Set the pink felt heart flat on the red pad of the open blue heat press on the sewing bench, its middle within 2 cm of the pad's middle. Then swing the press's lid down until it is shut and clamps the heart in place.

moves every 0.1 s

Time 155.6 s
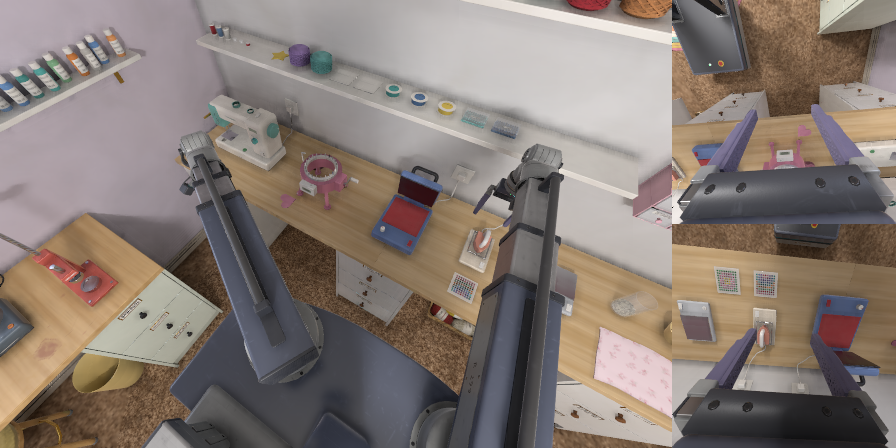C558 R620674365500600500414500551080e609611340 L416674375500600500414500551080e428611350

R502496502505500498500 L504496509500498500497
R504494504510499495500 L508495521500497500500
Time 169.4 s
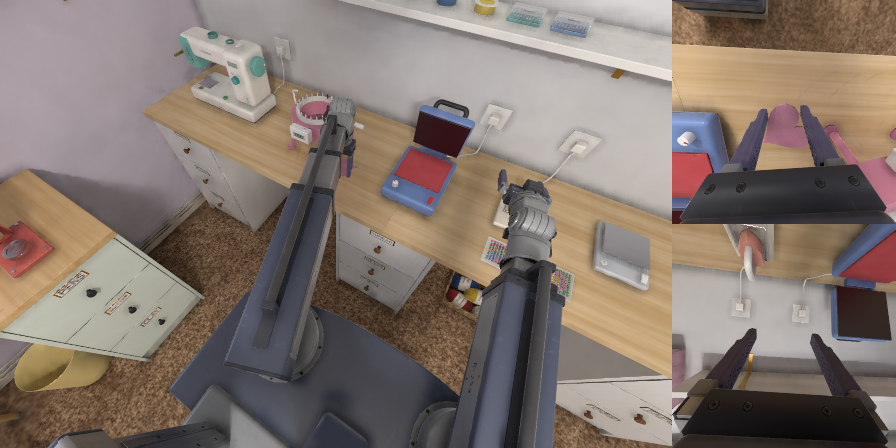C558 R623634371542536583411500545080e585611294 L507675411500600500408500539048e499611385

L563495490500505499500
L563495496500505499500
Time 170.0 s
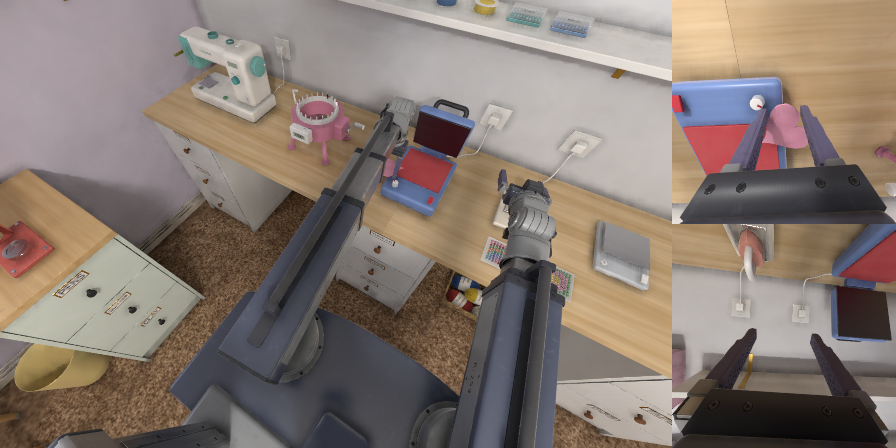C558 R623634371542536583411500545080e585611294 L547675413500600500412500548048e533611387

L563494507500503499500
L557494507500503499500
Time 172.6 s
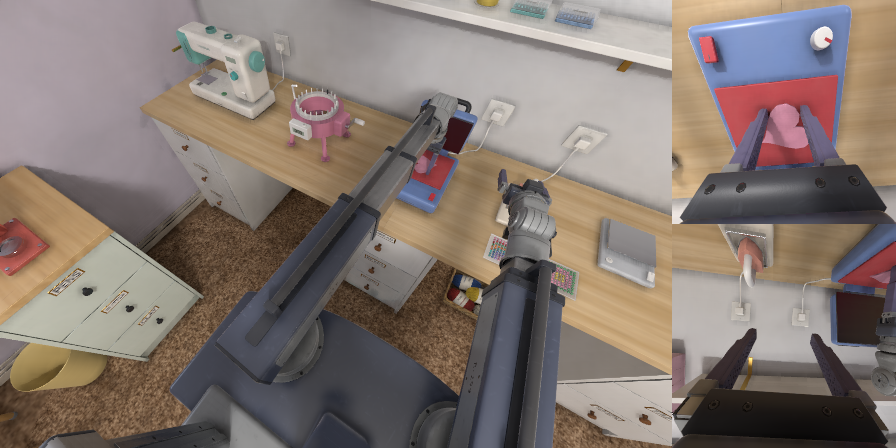C558 R623634371542536583411500545080e585611294 L574675417501600500415500552048e559611393

hold
L500494499500500500514
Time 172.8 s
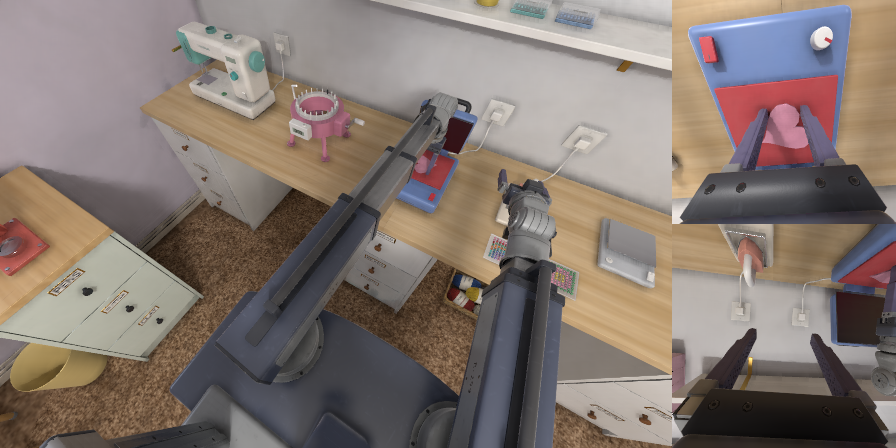C558 R623634371542536583411500545080e585611294 L574675417501600500415500552048e559611393

L500494499500500500504
L501494499500500500507
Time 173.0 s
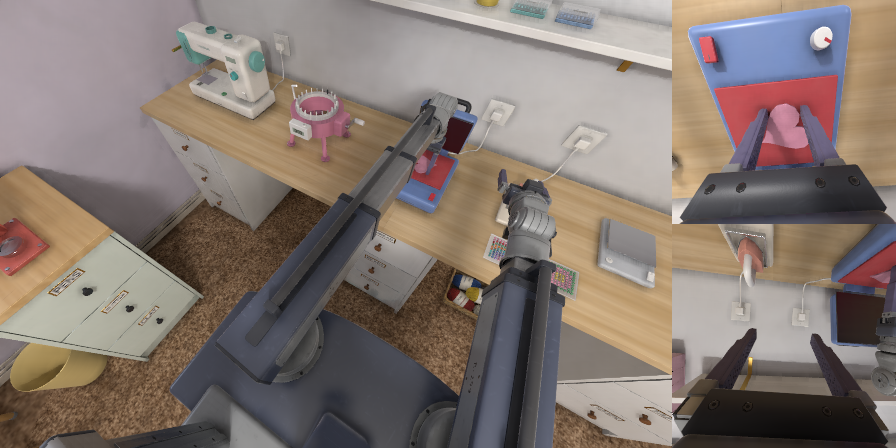C558 R623634371542536583411500545080e585611294 L574675417501600500415501552048e559611393

L501494499
hold
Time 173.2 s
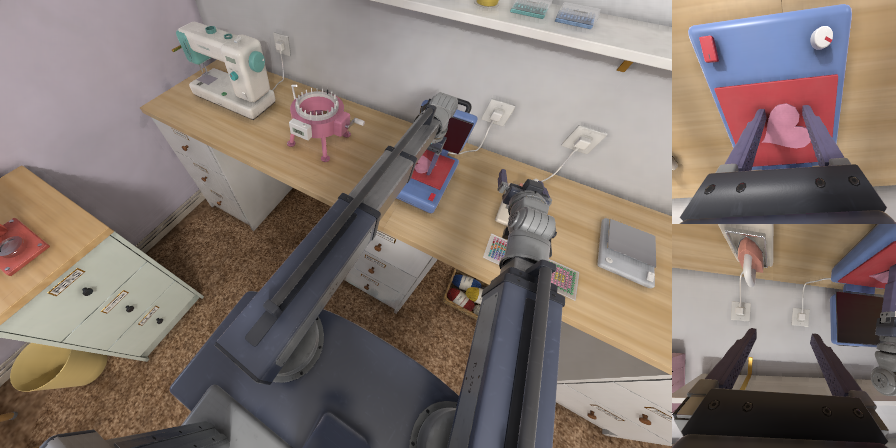C558 R623634371542536583411500545080e585611294 L574675417501600500415501552054e559611393

hold
L500494499500500501504
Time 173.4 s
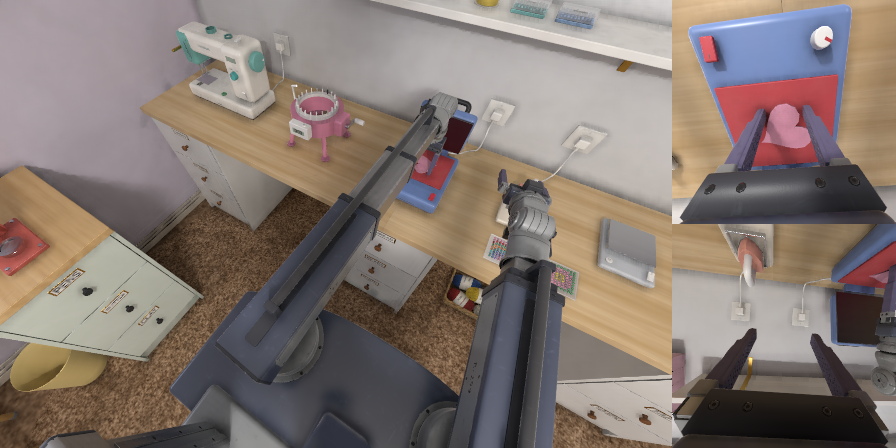C558 R623634371542536583411500545080e585611294 L574675417501600500415500552058e559611393

hold
hold
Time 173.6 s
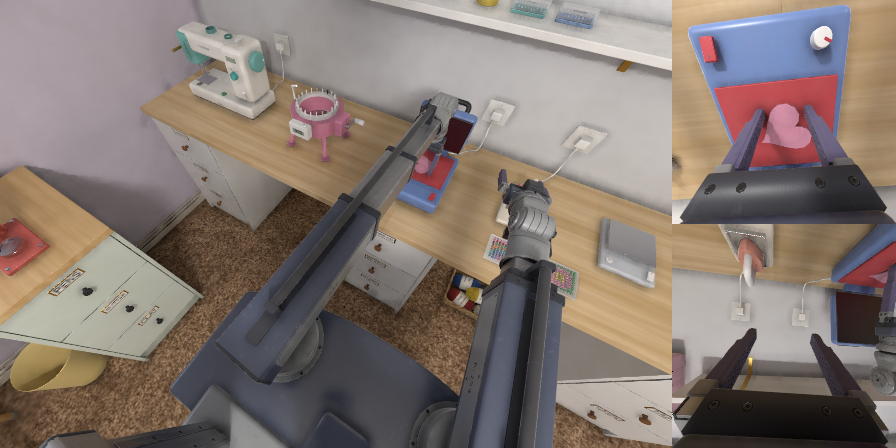C558 R623634371542536583411500545080e585611294 L574675417500600500415500552059e560611393

hold
hold
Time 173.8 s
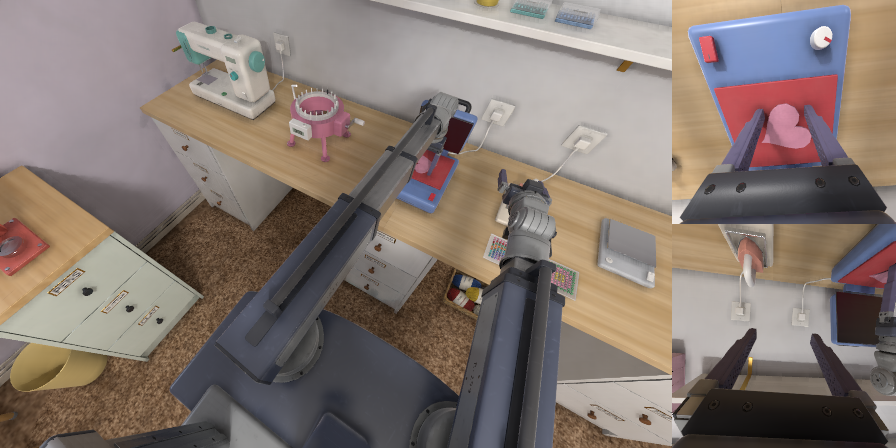C558 R623634371542536583411500545080e585611294 L574675417500600500415500552059e560611393

hold
R501494497e503497508 L500491499e501497509
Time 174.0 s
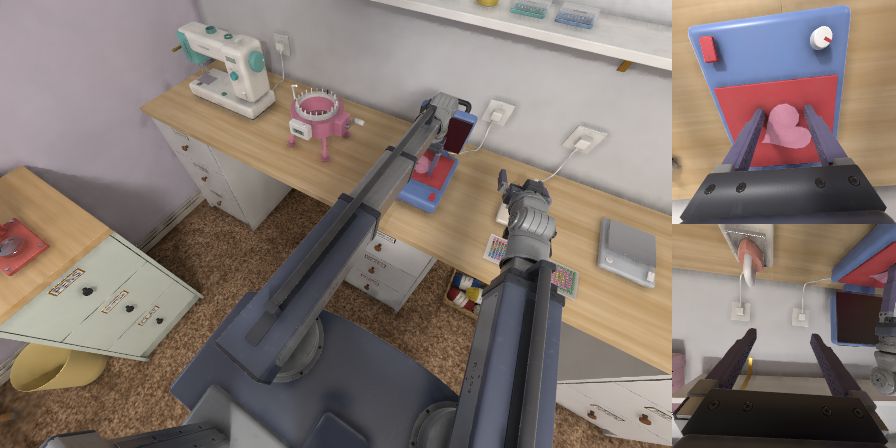C558 R623634371542536583411500545080e585611294 L574675417500600500415500552059e560611393

R501487497e503490508 L500483499e501490509
R500479497e502482508 L500475499e501482509
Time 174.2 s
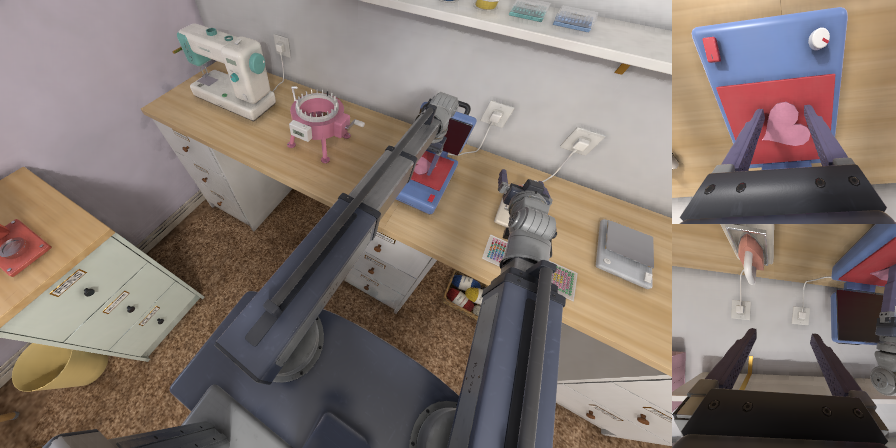C558 R623634371542536583411500545080e585612294 L573675417500600500415500552059e559612393

R500475498e502478508 L501471498e502478508
R500477498e502480508 L501474498e502480508
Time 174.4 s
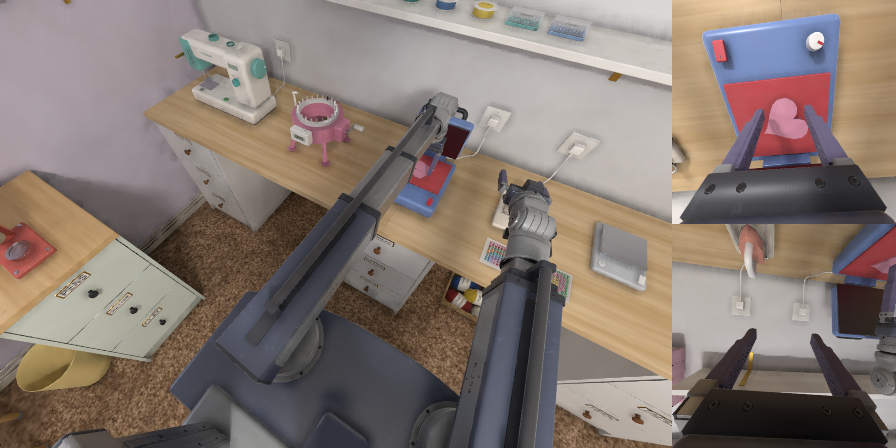C558 R623634371542536583411500545080e585612294 L574675417500600500415500552059e560612393

R500485498 L501482499
hold
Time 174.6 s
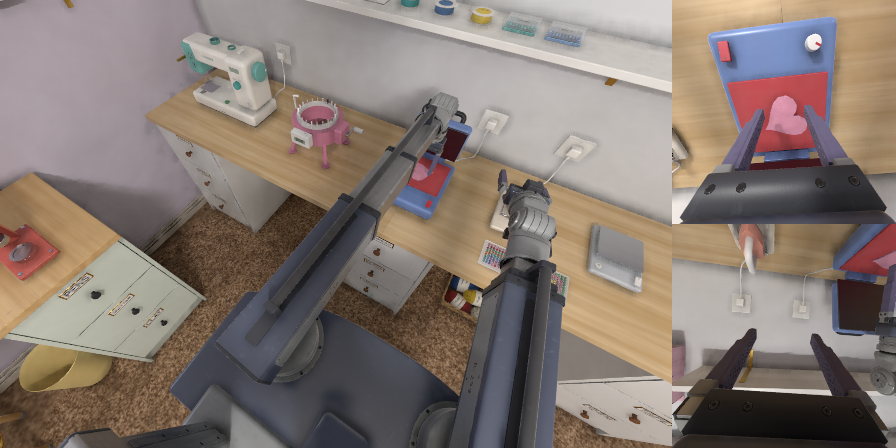C558 R623634371542536583411500545080e585611294 L574675417500600500415500552059e560611393

L500494499
hold
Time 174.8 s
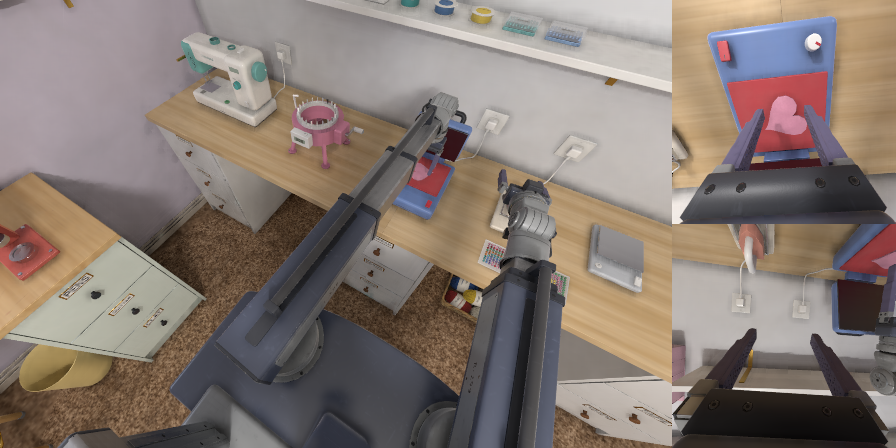C558 R623634371542536583411500545080e585611294 L574675417500600500415500552059e560611393

hold
hold
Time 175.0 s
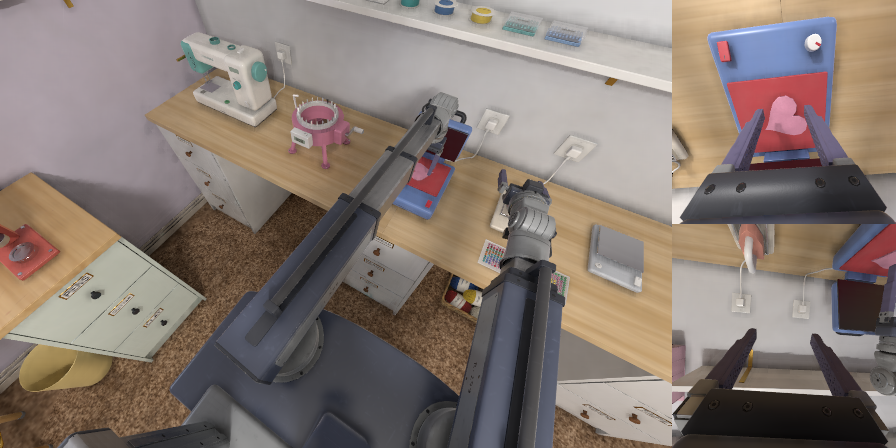C558 R623634371542536583411500545080e585611294 L574675417500600500415500552059e560611393

L501494500503500498496
L502493501507500496486
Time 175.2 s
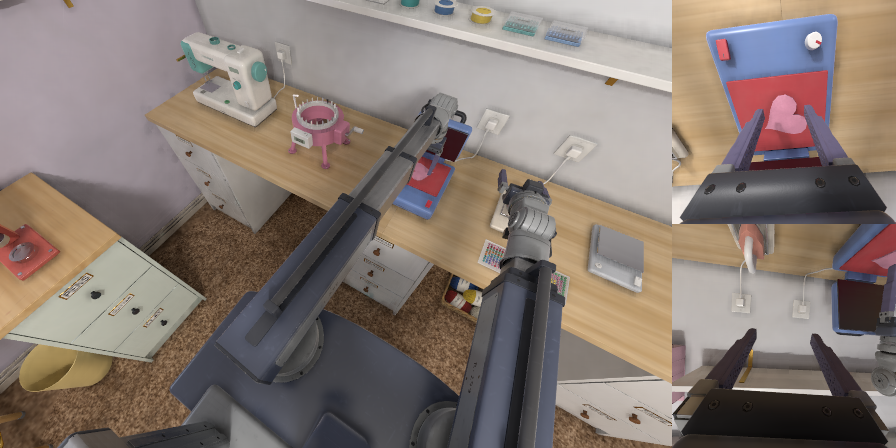C558 R623634371542536583411500545080e585611294 L574675417501600501415500552059e559611392

L504491502512500492500
L506488503517499489473
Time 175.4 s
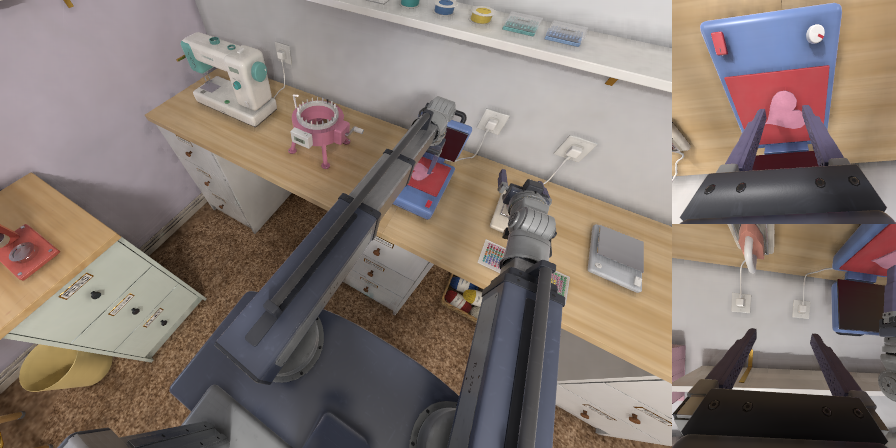C558 R623634371542536583411500545080e585611294 L575674418508599512415500552049e557611388

L507482504521499487500
L507476504523500486477
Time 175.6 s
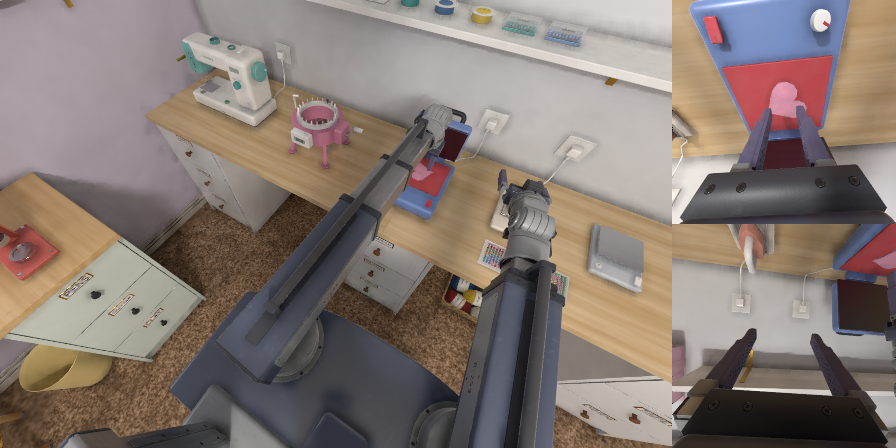C558 R623634371542536583411500545080e585611294 L576671419517595528414500552031e552611380

L506471503524500486500
L505465502524499486488
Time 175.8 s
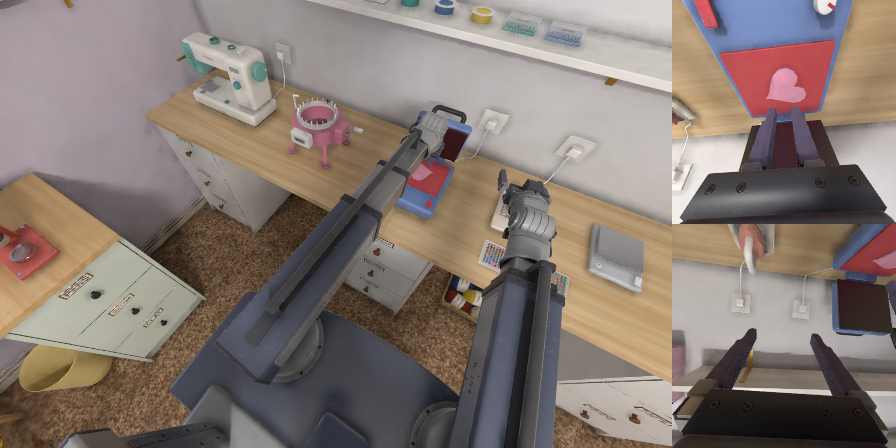C558 R623634371542536583411500545080e585611294 L577666420526586544414500552017e548611372

L505460502524499485500
L505456504523500485500
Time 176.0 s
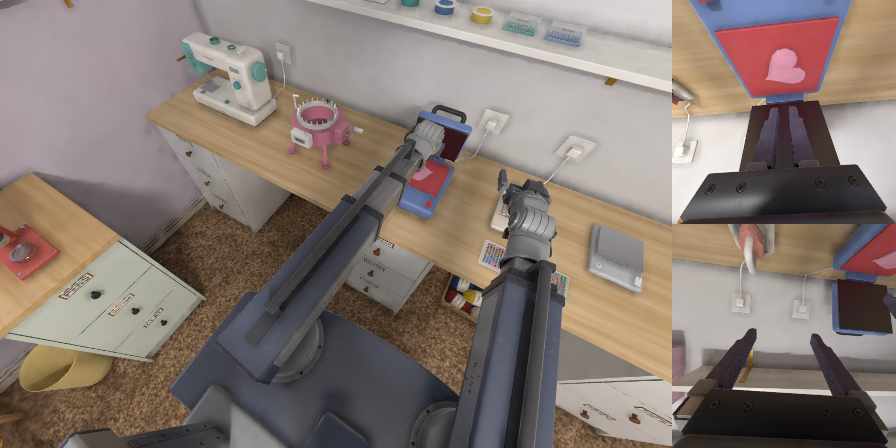C558 R623634371542536583411500545080e585611294 L578658421534574557414500551014e543611363

L506452507524500485500
L507448510524500486500
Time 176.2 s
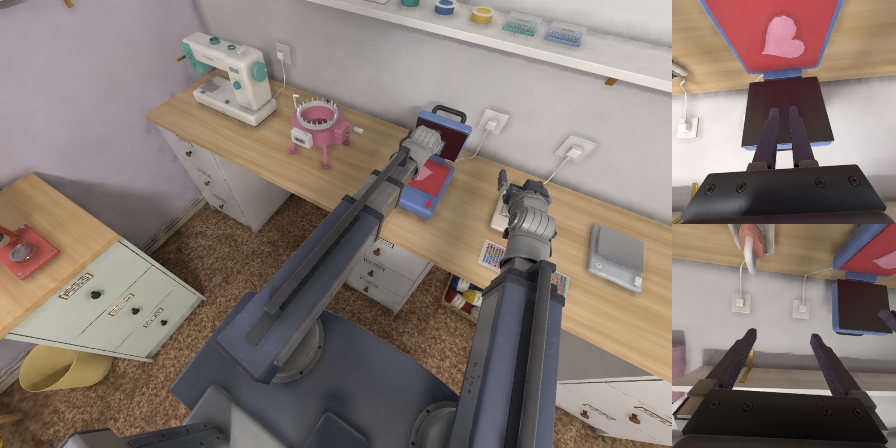C558 R623634371542536583411500545080e585611294 L579649423541560569414500551014e539611357

L508445511524500486500
L510443514523500486500
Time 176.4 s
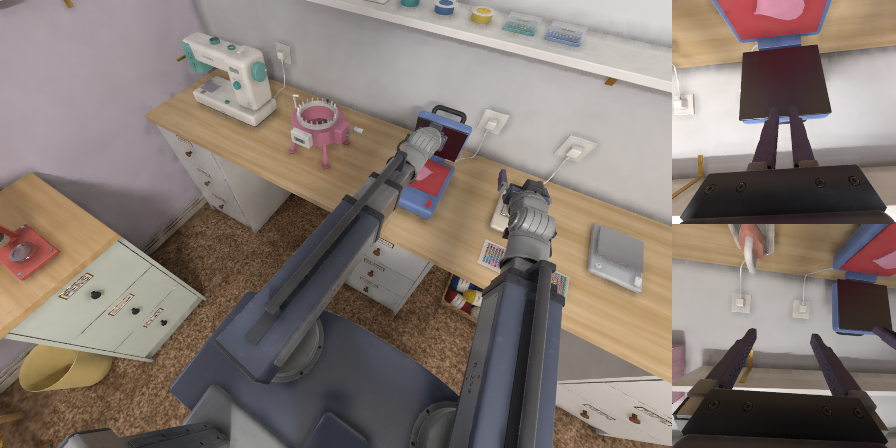C558 R623634371542536583411500545080e585611294 L581639425546543578414500551014e537611354

L517451524519500488500
L525463536514500491500
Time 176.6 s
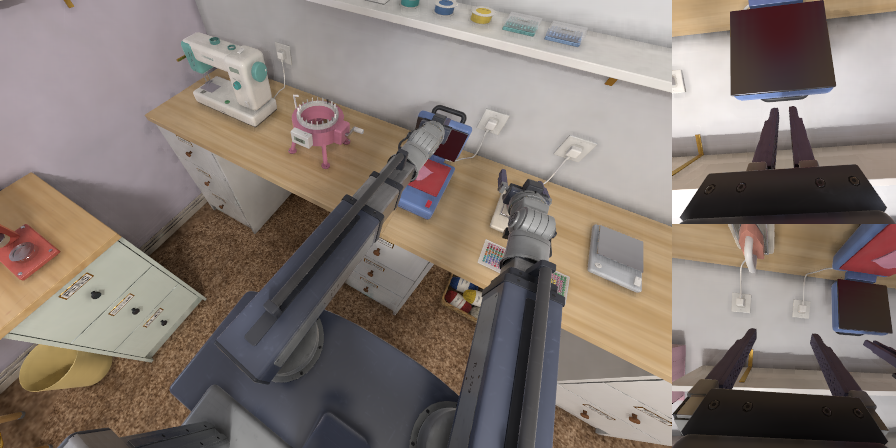C558 R623634371542536583411500545080e585611295 L585630431549529582414501551014e538611355

L530480545
L530493548501500499500
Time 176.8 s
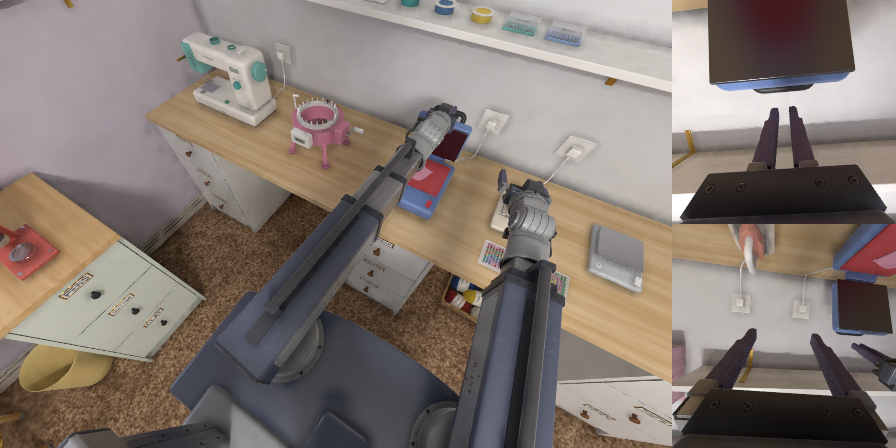C558 R623634371542536583411500545080e585611294 L591628441550526583414501552014e543611364

L529502546497500502500
L527508542495500504500
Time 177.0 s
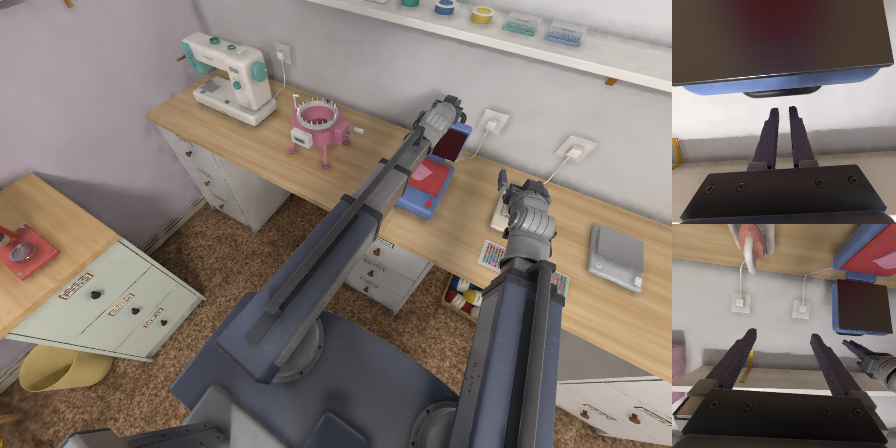C558 R623634371542536583411500545080e585611294 L597630451550529582414501552014e550611374

L523510534494500504500
L517508527494499504500
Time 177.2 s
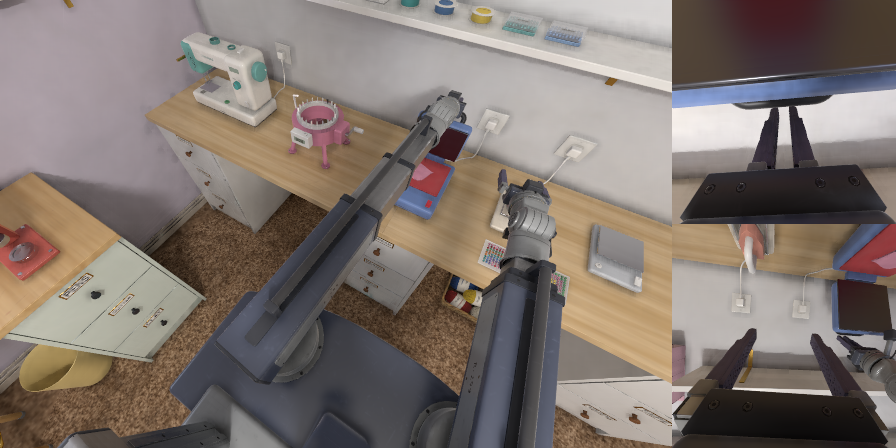C558 R623634371542536583411500545080e585611294 L601633458549534581414501552014e555611383

L511504517496500503500
L507500509497500502500
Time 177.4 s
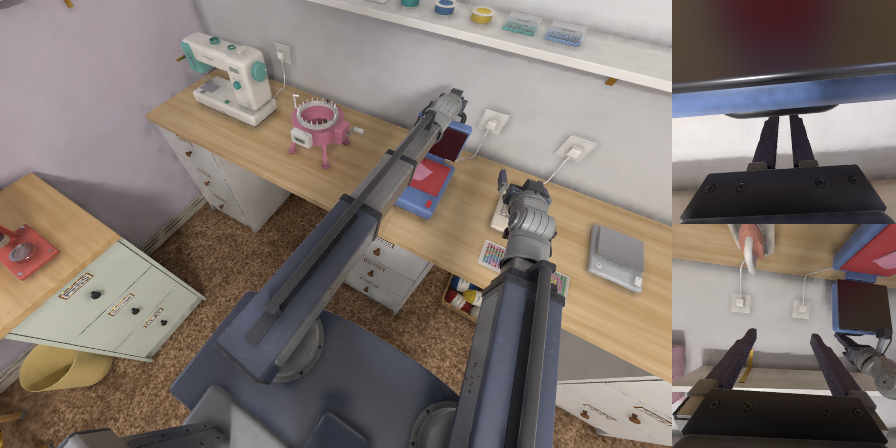C558 R623634371542536583411500545080e585611294 L603635462548536580414500551014e558611388

L503497503
hold
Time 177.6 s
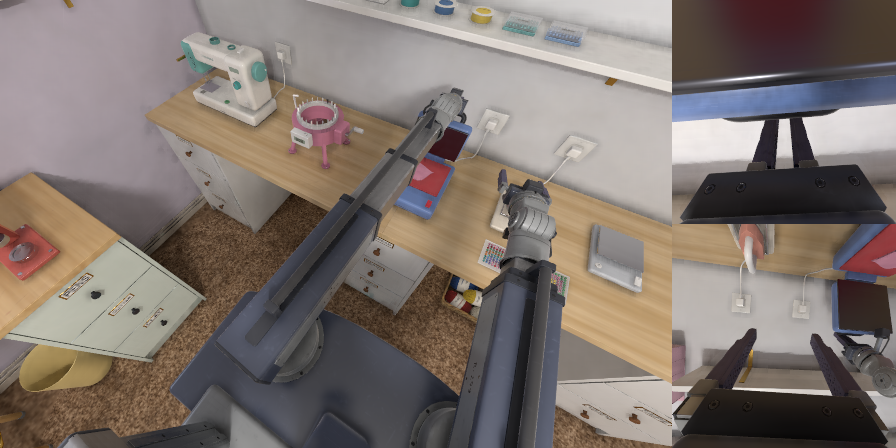C558 R623634371542536583411500545080e585611294 L603636463548537580414500551014e559611390

hold
hold
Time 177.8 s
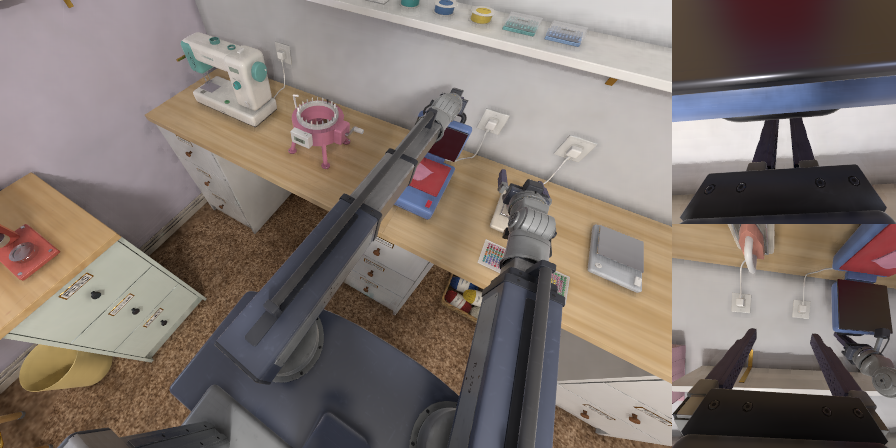C558 R623634371542536583411500545080e585611294 L603636463548537580414500551014e559611390

hold
L499497495499500501500
